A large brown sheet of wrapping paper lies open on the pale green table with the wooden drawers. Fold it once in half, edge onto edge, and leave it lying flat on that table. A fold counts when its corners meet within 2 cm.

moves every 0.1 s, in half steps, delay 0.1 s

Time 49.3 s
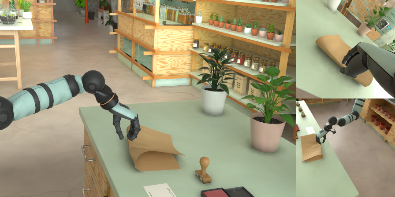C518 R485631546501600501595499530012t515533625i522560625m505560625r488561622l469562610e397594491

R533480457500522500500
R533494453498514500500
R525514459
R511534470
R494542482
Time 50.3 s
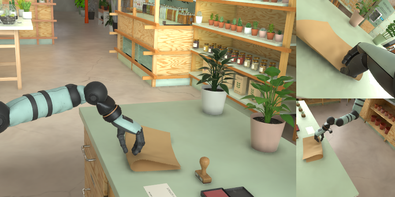C518 R488640533502600500599498517012t515533625i522560625m505560625r488561622l469562610e394596485

R494512500
hold
hold
hold
hold
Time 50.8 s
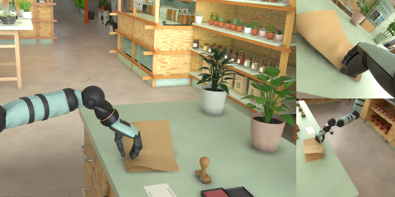C518 R487642533502600500599498517012t515533625i522560625m505560625r488561622l469562610e393596484

hold
hold
hold
hold
hold
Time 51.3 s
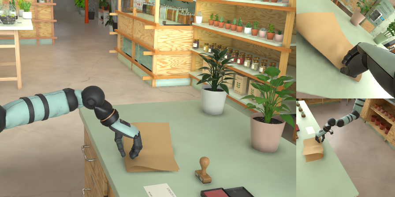C518 R487642533502600500599498517012t515533625i522560625m505560625r488561622l469562610e393596484

hold
hold
R498508500
R498514498
R498516498
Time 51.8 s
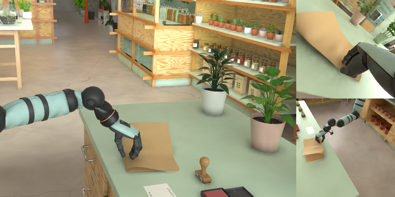C518 R487643533502600500599498517012t515533625i522560625m505560625r488561622l469562610e393596484

R498512500
R498506500
R500498500
R502478500
R502456502
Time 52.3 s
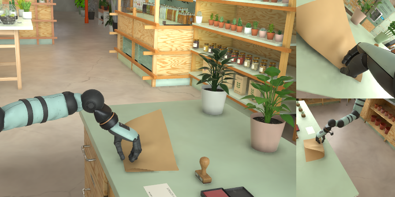C518 R487643533502600500599498517012t515533625i522560625m505560625r488561622l469562610e392596484

R500440516
R497438526
R497460522
hold
R500500498
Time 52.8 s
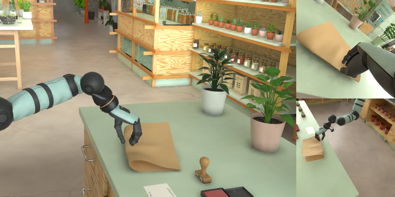C518 R486631537502600500599498517012t515533625i522560625m505560625r488561622l469562610e396594490

hold
R500498500500502500500
R500500500
hold
hold
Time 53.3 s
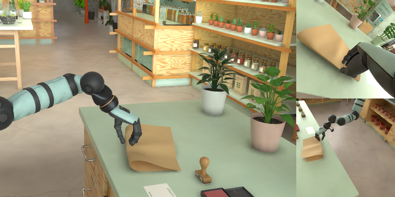C518 R486631537502600500599498516012t515533625i522560625m505560625r488561622l469562610e396594490

hold
hold
hold
hold
hold
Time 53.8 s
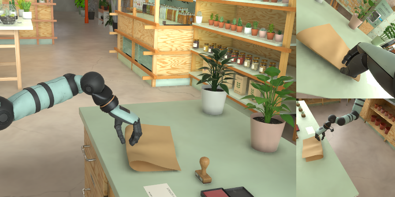C518 R486631537502600500599498516012t515533625i522560625m505560625r488561622l469562610e396594490

R497490538500502500500
R496480578500504500500
R500480596500504500500
R498494588500504500500
R494518578
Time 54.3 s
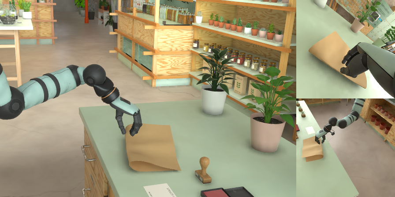C518 R486628553502600500599498513012t515533625i522560625m505560625r488561622l469562610e400589500

R490540562
R485544532
R482538508
R482536498
R484536496
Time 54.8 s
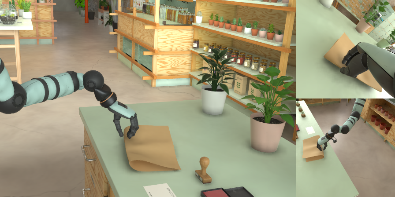C518 R483638564502600500599498513012t515533625i522560625m505560625r488561622l469562610e400587506

R488530498
R492524498
R496516500
R500512500
hold
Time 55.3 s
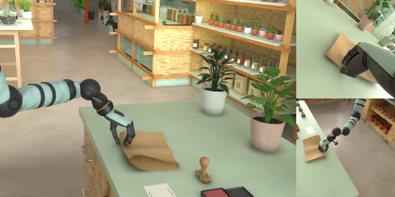C518 R480644563502600500599498513012t515533625i522560625m505560625r488561622l469562610e397589503

R500498498
R500478500
R500456502
R500440510
R500438514
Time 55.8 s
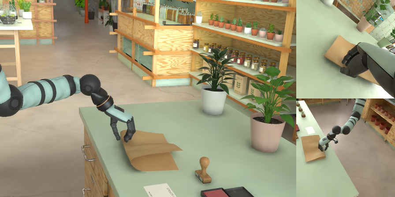C518 R480638563502600501599498513012t515533625i522560625m505560625r488561622l469562610e398589504

R500460510
hold
hold
hold
hold
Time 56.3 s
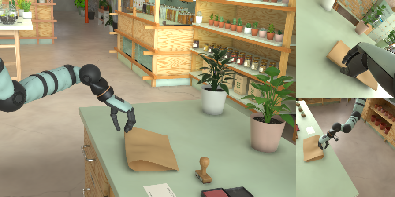C518 R480631565502600500599498513012t515533625i522560625m505560625r488561622l469562610e399586508

R500500500
hold
R500498502
R505492524
R513486552500498500500
R514498560
R509522548
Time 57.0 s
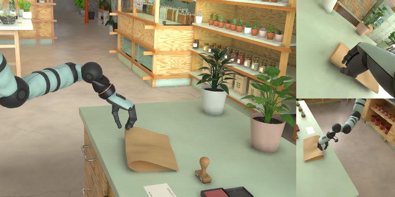C518 R482630571502600500599498514012t515533625i522560625m505560625r488561622l469562610e401583512

R495536526
R484536510
R478538497
R480534495
R484530496
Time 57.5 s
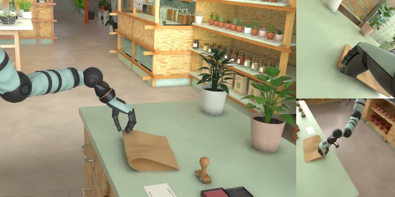C518 R479639577502600500599498514012t515533625i522560625m505560625r488561622l469562610e400582514

R486528498
R490522500
R496514500
R500508498
R500502498
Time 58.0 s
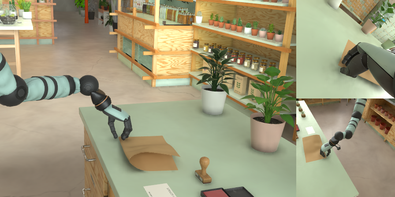C518 R477645577502600500599498514012t515533625i522560625m505560625r488561622l469562610e399584513

R500484500
R500460500
R502442494
R504436484
R502456486
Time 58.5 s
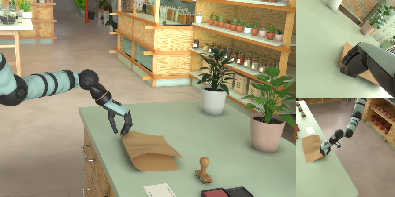C518 R477637576502600501599498514012t515533625i522560625m505560625r488561622l469562610e398583513

R502482496
hold
hold
hold
hold
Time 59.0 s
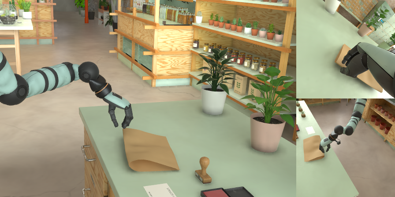C518 R477631575502600500599498514012t515533625i522560625m505560625r488561622l469562610e399583514

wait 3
R509494456
R520488412
R523490395
R522490403
R522492403
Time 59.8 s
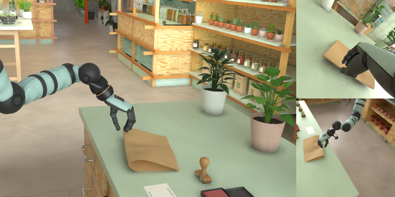C518 R481629559502600501599498514012t515533625i522560625m505560625r488561622l469562610e398588505

R523496401
R523500401
R522508403
R520526410
R514542424
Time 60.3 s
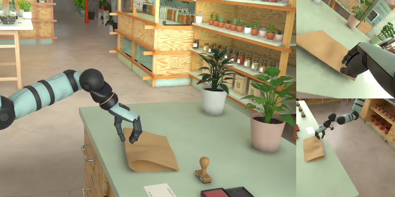C518 R487628532502600500599498514012t515533625i522560625m505560625r488561622l469562610e396594489

R503546456
R496544488
R494540500
R494536498
R494528500
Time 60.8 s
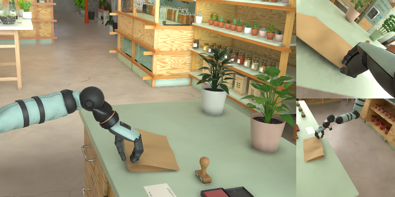C518 R488641521502600500599498514012t515533625i522560625m505560625r488561622l469562610e389598478

R496520500
R498510500
R500498500
R500478502
R500456502
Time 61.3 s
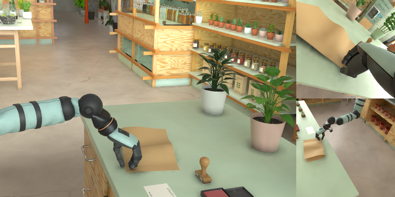C518 R487645521502600500599498514012t515533625i522560625m505560625r488561622l469562610e388598477

R498440510
R494438516
R494460514
hold
R500500498
